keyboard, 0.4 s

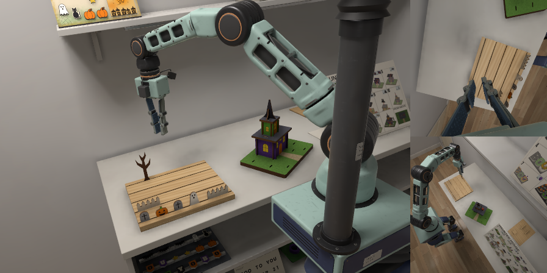R -200 433 984, 1 100 0, 83 -1 -56, 20. Base. Camera 650, -4 44 90, 100 10 0

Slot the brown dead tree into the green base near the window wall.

> a53 f21 s14 e16
